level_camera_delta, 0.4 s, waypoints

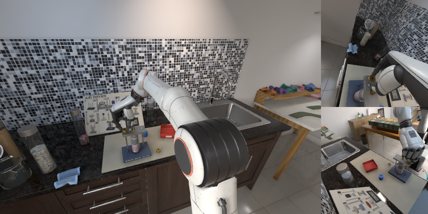R -190 422 572, 0 100 1, -98 0 19, 11, tips 21 44 176, 22 89 178, 9 64 89, -14 60 80, -31 60 72. Camera 618, 0 46 89, 100 0 0

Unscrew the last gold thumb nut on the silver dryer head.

R500500499499500500504t500497500i500503500m500500500r500499500l501500500
